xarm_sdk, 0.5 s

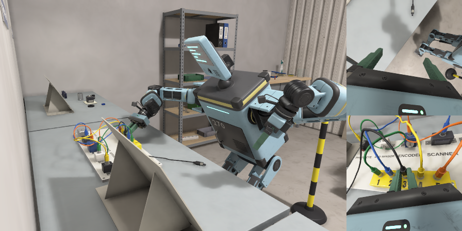R 599 -211 930, 82 22 -54, 25 -97 0, 16. L 313 393 1035, 20 -43 -88, -90 -43 1, 110. Base. Camera 1017 929 1354, -50 -82 -27, -85 52 1
right.set_servo_cartesian([599.3, -210.8, 929.8, -179.6, -57.6, 14.4])
right.set_gripper_position(120)
left.set_servo_cartesian([312.5, 393.1, 1034.8, 179.5, -28.0, -64.2])
left.set_gripper_position(850)
base.move(0.0, 0.0, 0.0)

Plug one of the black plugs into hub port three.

right.set_servo_cartesian([600.2, -211.9, 917.2, -179.9, -56.7, 14.6])
right.set_gripper_position(0)
left.set_servo_cartesian([313.1, 392.9, 1034.8, 179.5, -27.9, -64.2])
base.move(0.0, -0.2, 0.0)
